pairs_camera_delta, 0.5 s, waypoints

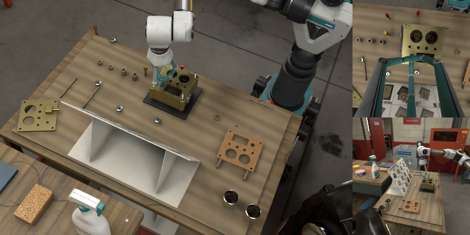R -53 -136 1432, -1 41 91, 63 71 -32, 2, tips 0 -6 199, 5 4 199, -8 5 199. Base. Camera 1250, 7 -56 -83

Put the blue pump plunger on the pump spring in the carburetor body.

position x=+2 y=-1 z=+13 rotation rx=-9.3 ry=-2.9 rz=+1.3 grip=-2 thumb thumb_x=+0 thumb_y=+8 thumb_z=-2 index index_x=-12 index_y=-5 index_z=-5 middle middle_x=+13 middle_y=-7 middle_z=-5 | base forward=+0 left=+0 turn_left=+0.0
